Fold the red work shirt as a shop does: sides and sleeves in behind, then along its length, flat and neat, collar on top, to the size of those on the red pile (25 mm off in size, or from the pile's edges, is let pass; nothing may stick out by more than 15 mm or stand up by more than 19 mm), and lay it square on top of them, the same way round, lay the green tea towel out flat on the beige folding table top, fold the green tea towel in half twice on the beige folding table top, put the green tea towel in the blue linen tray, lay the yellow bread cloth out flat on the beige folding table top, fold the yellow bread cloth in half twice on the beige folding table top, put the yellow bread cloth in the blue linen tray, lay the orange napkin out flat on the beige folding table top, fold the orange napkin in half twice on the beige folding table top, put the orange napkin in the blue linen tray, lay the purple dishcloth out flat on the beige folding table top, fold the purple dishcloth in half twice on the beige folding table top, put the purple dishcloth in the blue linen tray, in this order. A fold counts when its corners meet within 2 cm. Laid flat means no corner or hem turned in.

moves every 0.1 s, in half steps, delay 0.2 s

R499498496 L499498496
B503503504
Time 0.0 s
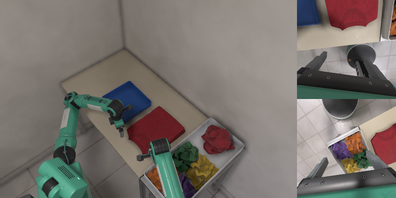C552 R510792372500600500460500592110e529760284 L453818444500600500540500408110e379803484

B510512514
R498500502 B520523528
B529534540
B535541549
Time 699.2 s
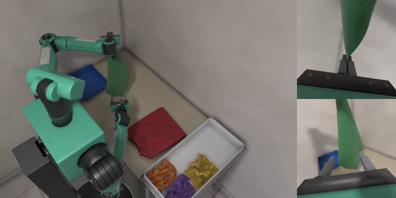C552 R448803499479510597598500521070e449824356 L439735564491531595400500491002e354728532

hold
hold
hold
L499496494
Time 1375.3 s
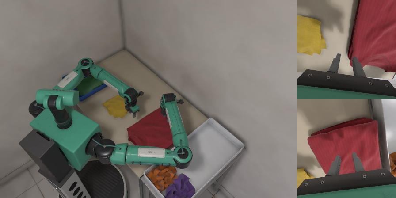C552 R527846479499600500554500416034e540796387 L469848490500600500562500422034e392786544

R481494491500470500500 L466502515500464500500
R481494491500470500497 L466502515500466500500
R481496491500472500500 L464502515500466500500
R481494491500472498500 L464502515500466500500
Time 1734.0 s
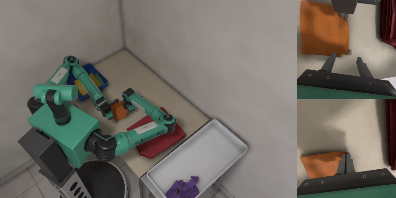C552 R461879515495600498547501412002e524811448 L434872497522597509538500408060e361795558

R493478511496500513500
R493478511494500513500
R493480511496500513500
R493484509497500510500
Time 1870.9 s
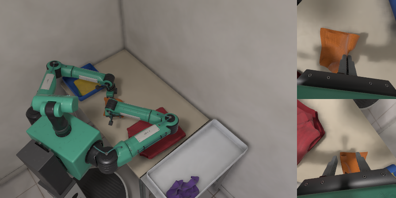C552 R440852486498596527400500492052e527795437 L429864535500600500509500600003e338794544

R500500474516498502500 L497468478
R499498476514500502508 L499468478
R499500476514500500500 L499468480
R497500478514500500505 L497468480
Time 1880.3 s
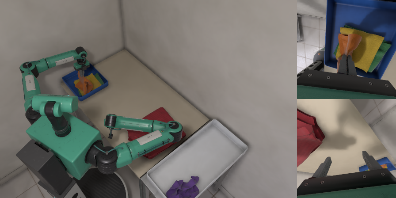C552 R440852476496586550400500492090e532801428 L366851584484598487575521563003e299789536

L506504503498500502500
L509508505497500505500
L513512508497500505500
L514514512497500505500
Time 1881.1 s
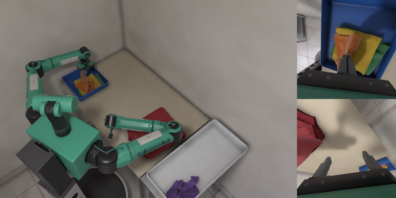C552 R440852476496586550400500492090e532801428 L369856588479596482573527562003e309791540

L514514512497502505500
L514514512497502505500
L512514513497500505500
L512514511497500506500
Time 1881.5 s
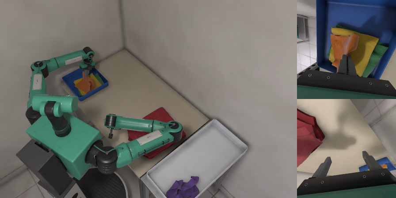C552 R440852476496586550400500492090e532801428 L372860592476595480573531561003e316792542

L512516511497500506500
L514516512497500505500
L514516514497500505500
L514514514497500505500
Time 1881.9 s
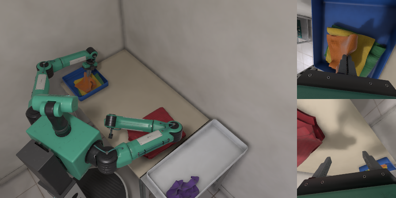C552 R440852476496586550400500492090e532801428 L374863594473593477572536560003e322794543

L514516512499500504500
L512516511499500504500
L512516511
L512512511498500502500
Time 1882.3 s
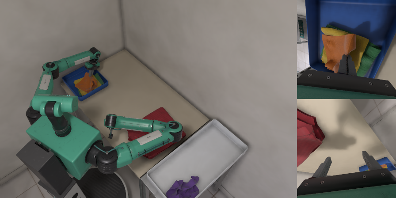C552 R440852476496586550400500492090e532801428 L377867598470592475570539559003e330796544

L511512509
L509510507498500502500
L507508505
L504502501
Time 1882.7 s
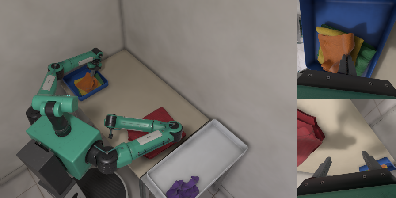C552 R440852476496586550400500492090e532801428 L380870600469591473570541559003e338799544

hold
hold
L500498498
L500498498
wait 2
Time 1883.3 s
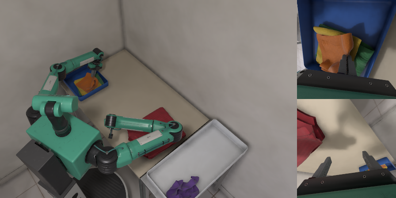C552 R440852476496586550400500492090e532801428 L380871601468591473570542559003e342800544

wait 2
L497500496
L497502494
L495504493
L495502493
hold
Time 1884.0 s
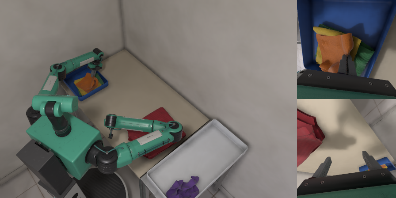C552 R440852476496586550400500492090e532801428 L380872601468591473570542559003e341800544

hold
hold
L502498498500500500515
hold
hold
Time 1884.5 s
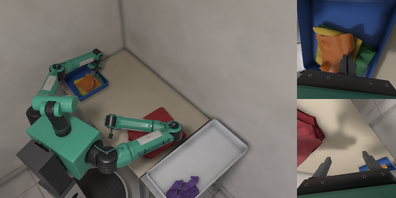C552 R440852476496586550400500492090e532801428 L379873600468591473570542559003e340800544

hold
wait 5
L502496500500500500505
L506494501500500500506
L511488505502500500500
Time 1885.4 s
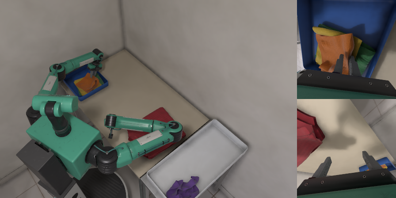C552 R440852476496586550400500492090e532801428 L380873601468591473570542559018e340800544

L515482508504500497505
L517474506505500493500
L516468500509500491503
L511464494511500488500
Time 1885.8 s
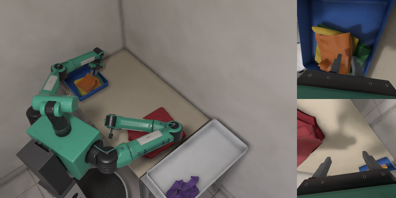C552 R440852476496586550400500492090e532801428 L383870603470592474570539559029e343799544

L508462487511500488503
L505464481511500488500e454474500
L505466475510500486503
L504464471508500487500
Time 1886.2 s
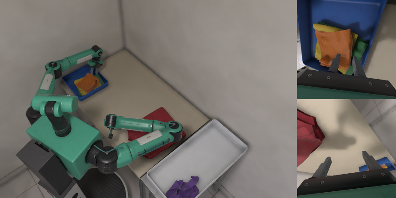C552 R440852476496586550400500492090e532801428 L385863601477595481573530561035e336796544

L502464469509500489500
L502468467509500489500
L503472465509500489500
L503476463509500491500
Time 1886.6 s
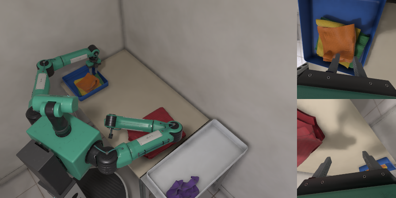C552 R440852476496586550400500492090e532801428 L385857596485598488575519563038e323791543

L505480463507500493505
L503484459503500494500
L503486459503500494497
L502488457503500494500
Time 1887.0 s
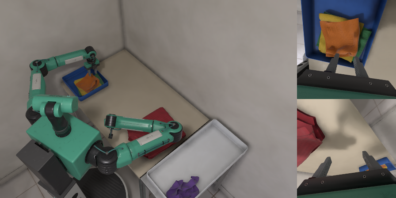C552 R440852476496586550400500492090e532801428 L386852589492599494576510564043e314789541

L504488457505500493500
L504490455505500493500
L504490457505500495500
L503490461503500495500
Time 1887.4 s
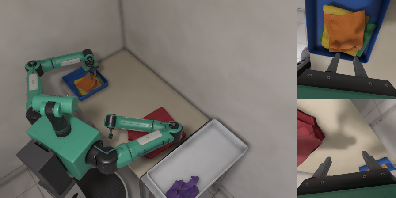C552 R440852476496586550400500492090e532801428 L386850580496600497577505564040e307788539

L504490467501500496500
L503492475501500496500
L502494484
hold
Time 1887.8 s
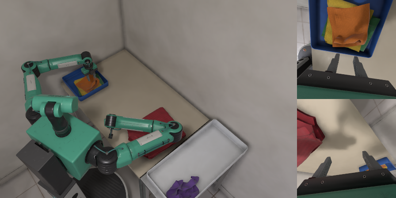C552 R440852476496586550400500492090e532801428 L387849573500600500577501564040e302788537

hold
hold
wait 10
L496498499
L488500502500500500503
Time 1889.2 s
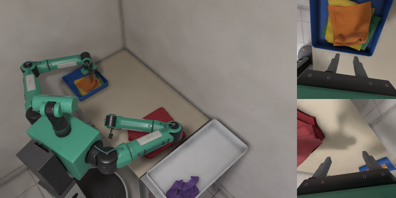C552 R440852476496586550400500492090e532801428 L387848572500600500577500564040e301788537

L478502505
L469504510502500500494
L460508516
L454510516500500500490
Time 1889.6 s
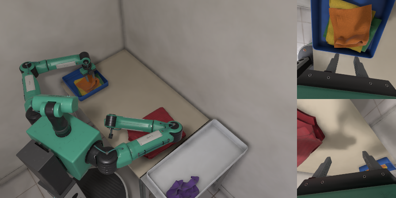C552 R440852476496586550400500492090e532801428 L384849573500600500577500564043e299788536

L452510519
L454508518e478498489
L454510518
L454510518
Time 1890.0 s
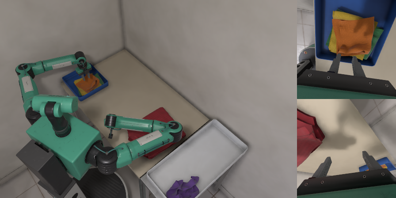C552 R440852476496586550400500492090e532801428 L375852577501600500577500564033e293790533

L452514519
L454514518500500500503
L454518518
L456516518502500502494
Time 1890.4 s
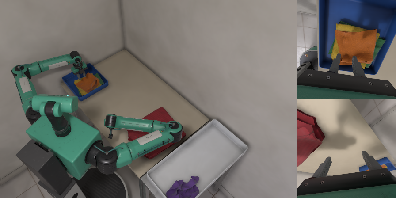C552 R440852476496586550400500492090e532801428 L363855582501600500577500564036e287790529

L460514518
L467512513500500500500
L479508507
L486504504
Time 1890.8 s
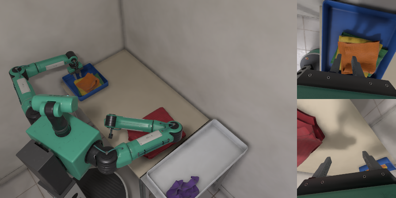C552 R440852476496586550400500492090e532801428 L356858586500600500577500564030e284791528

hold
hold
hold
L504498497500498500505
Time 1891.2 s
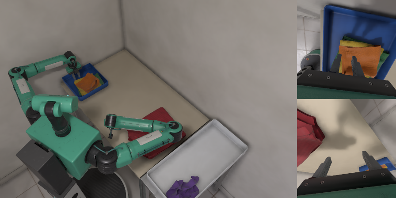C552 R440852476496586550400500492090e532801428 L353860587501600500577500564030e283791527

L510500499500496500509
L522502499500494500500
L532504498502492500508
L538506499502490500500
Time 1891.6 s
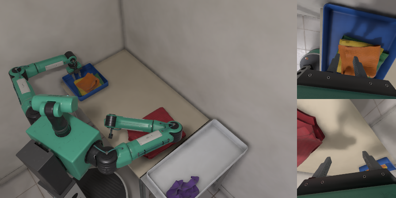C552 R440852476496586550400500492090e532801428 L355860587501600500575500566039e284792528

L540508499500488500509
L542512498500488500500
L540516497500488500500e537502521
L538520495
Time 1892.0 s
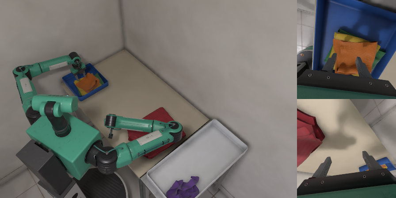C552 R440852476496586550400500492090e532801428 L362862588501600500570500571056e288792530

L536522495
L529526494
L524522495
L515514494
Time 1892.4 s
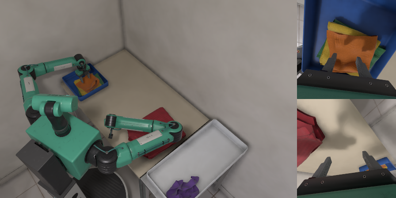C552 R440852476496586550400500492090e532800428 L371868587501600500567500574056e296794534

L509508495
L506502497
hold
hold
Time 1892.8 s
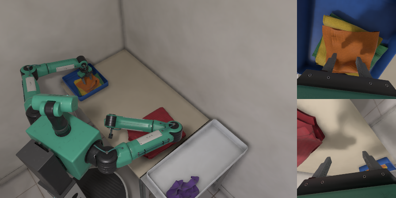C552 R440852476496586550400500492090e532800428 L373870587501600500567500574056e297795535

hold
L501498496
L503500494
L507504493
L511506490
L513506488
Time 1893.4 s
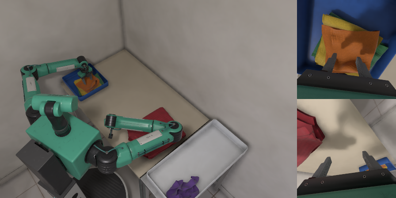C552 R440852476496586550400500492090e532800428 L373871586501600500567499574056e297795535

L514506486
L518502483
L518500483
L518498483
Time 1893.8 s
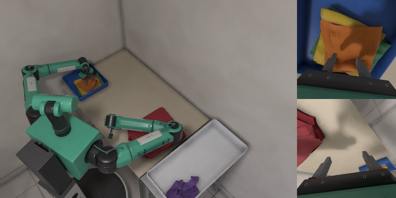C552 R440852476496586550400500492090e532800428 L376873584501600500567500574056e299796536

L518498483
L520496481
L518496481
L516496484
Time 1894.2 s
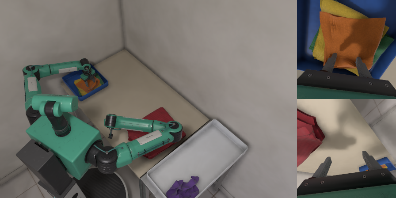C552 R440852476496586550400500492090e532800428 L379873582501600500567499574056e300796536

L514498486
L511498488
L507498491
hold
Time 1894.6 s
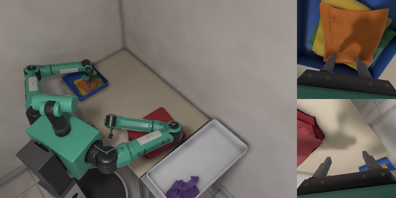C552 R440852476496586550400500492090e532800428 L383873578501600500567499574056e302797537

hold
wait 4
L500492498
L500486498
L498480498
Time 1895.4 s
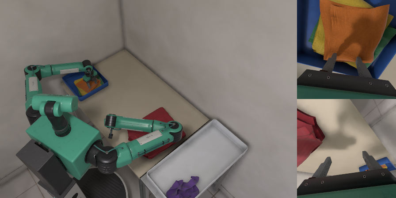C552 R440852476496586550400500492090e532800428 L384873578501600500567499574056e302797537

L492474501
L483470506
L473470510
L463476513
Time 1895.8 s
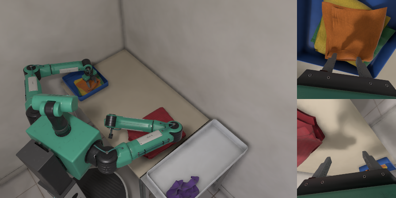C552 R440852476496586550400500492090e532800428 L383869578501600500567500574056e301796536

L459480514
L458484516
L458486516
L456488516
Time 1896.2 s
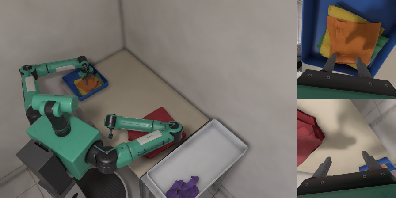C552 R440852476496586550400500492090e532800428 L375864582501600500567499574056e295793534

L456490514
L459492514
L467494511
L477496507e496492499
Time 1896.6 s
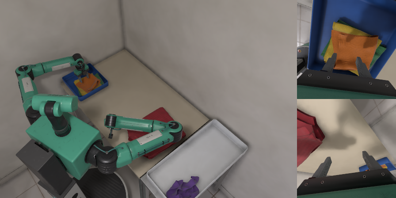C552 R440852476496586550400500492090e532800428 L367863585501600500567499574056e291793532

L486496504
L494496501
hold
hold
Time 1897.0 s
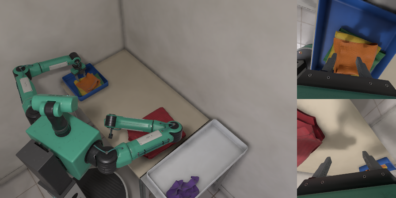C552 R440852476496586550400500492090e532801428 L361862587501600500567499574056e288792530

L501500496500498500496
L501504496500498500485
L499508496
L499514496500500502484
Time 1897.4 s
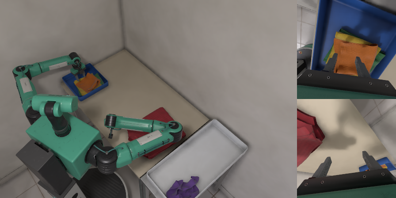C552 R440852476496586550400500492090e532801428 L361862587501600500567500575042e288792530

L499518496
L499522496500500500487
L497524494
L499524494
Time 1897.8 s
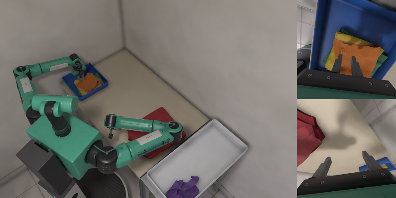C552 R440852476496586550400500492090e532801428 L361867587500600500567500575012e289793530

L499524496
L499524496502502500497
L500520498502502500505
L499516496500500500500
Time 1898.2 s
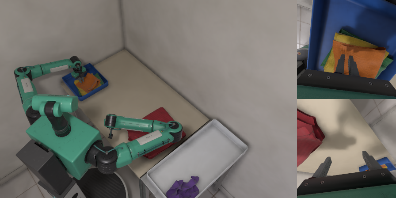C552 R440852476496586550400500492090e532801428 L360873586500600500567500574007e289795530

L499510496
L500506498
hold
hold
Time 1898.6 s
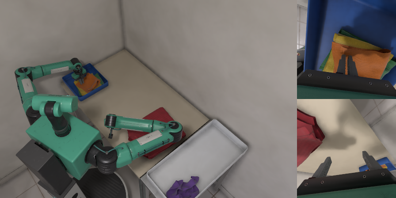C552 R440852476496586550400500492090e532801428 L360875586500600500567500574007e289796530

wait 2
L499498496
L495498495
L493500495
L493500495
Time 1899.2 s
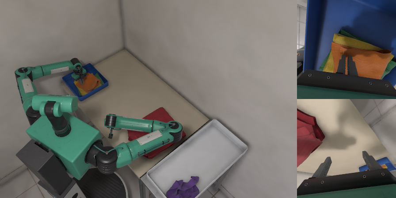C552 R440852476496586550400500492090e532801428 L360876586500600500567500574007e289796530

L493500495
L493498493
L493496493
L495496495
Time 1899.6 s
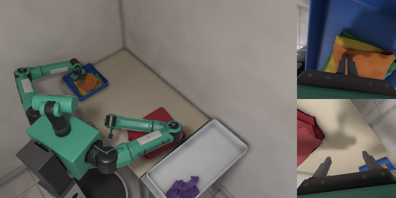C552 R440852476496586550400500492090e532801428 L358876586500600500567500574007e288796530

hold
L500498498
hold
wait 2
L502494498
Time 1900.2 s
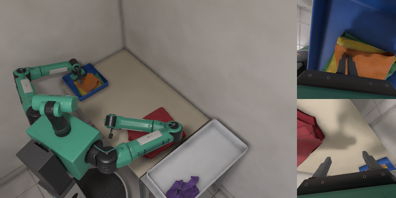C552 R440852476496586550400500492090e532801428 L357876585500600500567500574007e287796529

L502492498
L506490499
L508490501
L512492502
L512494502
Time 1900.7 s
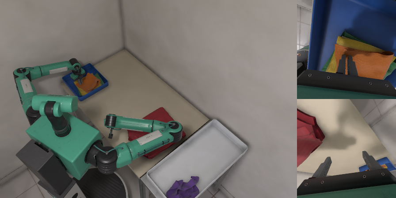C552 R440852476496586550400500492090e532801428 L358875586500600500567500574007e287796530

L515498504
L515502504
L512506502
L506508499
